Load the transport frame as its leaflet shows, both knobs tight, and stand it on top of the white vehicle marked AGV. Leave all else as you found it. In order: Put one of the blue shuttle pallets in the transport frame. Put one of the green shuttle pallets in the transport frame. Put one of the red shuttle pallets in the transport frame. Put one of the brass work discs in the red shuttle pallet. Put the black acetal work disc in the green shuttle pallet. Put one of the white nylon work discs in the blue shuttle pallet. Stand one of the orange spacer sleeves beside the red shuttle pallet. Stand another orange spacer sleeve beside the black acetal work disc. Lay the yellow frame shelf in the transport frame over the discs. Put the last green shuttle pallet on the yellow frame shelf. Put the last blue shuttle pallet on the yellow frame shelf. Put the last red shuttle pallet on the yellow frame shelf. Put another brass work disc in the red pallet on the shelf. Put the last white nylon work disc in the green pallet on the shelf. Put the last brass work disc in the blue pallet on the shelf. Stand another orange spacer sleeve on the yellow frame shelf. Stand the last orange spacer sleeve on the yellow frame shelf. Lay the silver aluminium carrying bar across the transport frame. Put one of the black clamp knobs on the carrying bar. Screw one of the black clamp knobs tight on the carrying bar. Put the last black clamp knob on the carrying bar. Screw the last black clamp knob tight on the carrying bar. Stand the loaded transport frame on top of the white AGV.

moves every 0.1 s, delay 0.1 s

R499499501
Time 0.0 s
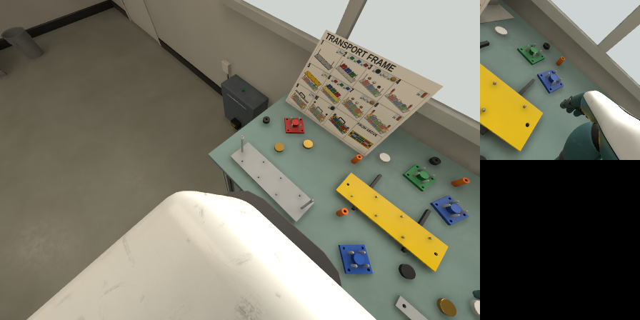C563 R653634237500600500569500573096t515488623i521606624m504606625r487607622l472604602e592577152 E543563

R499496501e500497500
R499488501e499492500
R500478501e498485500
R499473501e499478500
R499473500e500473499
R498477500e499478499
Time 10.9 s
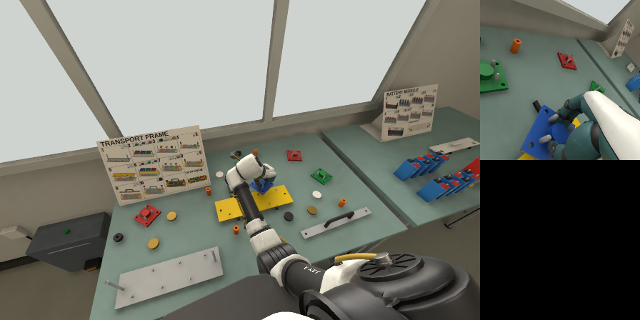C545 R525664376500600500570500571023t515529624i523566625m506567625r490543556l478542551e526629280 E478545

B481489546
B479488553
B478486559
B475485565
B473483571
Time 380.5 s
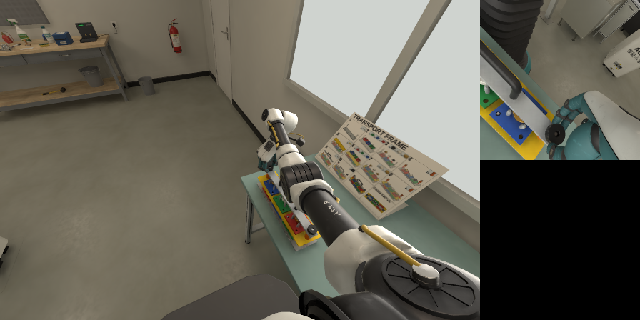C545 R534653389517598511418521447025t514526624i524566625m506566625r490541564l479539557e540594322 E478545

R499498499500526500500t503523492r500500497
R499498500501540500500t503524492i498488496m500490496l501500498
R499498500501549500500t502520494i498489497m500491497r500500497l500500498
R500498500500554500500t502517496i498491498m500493498l500500498
R500498500500556500500t502516496i499491498r500501497l500500498
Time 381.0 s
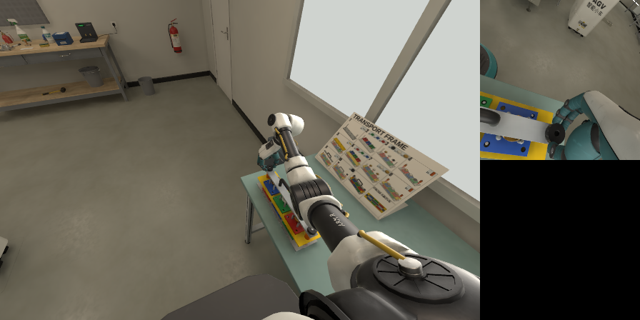C545 R534653390521598497403521512024t514527624i524566625m506565625r490540560l479540554e549607313 E478545

R500498500500557500500t502517495l500501498
R501499500500557500500t502516496r500501497
R501499500500556500500
R501499500500559499500t503514496i499493498m500494498r500501498l500501499
R501499499500559499500t503516496i499492498m500493498
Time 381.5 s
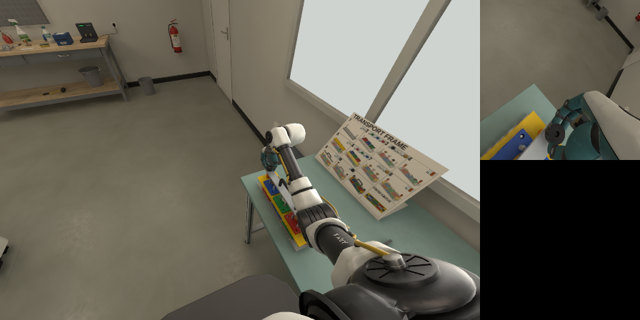C545 R535653390509598481457521588025t514526624i524566625m506565625r490542557l478541552e551618302 E478545

R501499499500561499500r500501499l500501499
R501499498500561499500r500501499
R501499498500563499500
R501499497500563500500
R501499497499564500500
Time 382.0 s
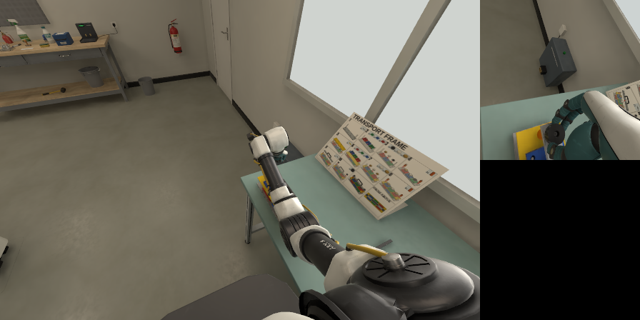C545 R535653390489598482549521585024t514526625i524566625m507565625r490543556l478542551e541620299 E478545

R500499497499562500500
R499498497499562499500t503515496i498493498m499495498
R499498497499562499500
R499498497499562500500m500495498
R499498497499560500500t503516496
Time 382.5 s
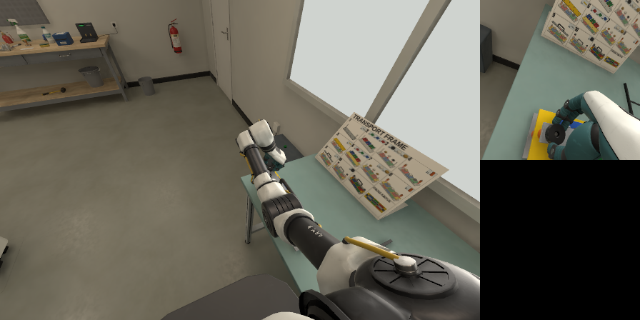C545 R535653389479598504597521484025t514526624i523566625m506565625r490543556l478542551e528608311 E478545

R498498497499552500500t503517496i499492498m500494498
R498498497499543500500t504518495m500493498
R499498497499526500500t504517495
hold
hold
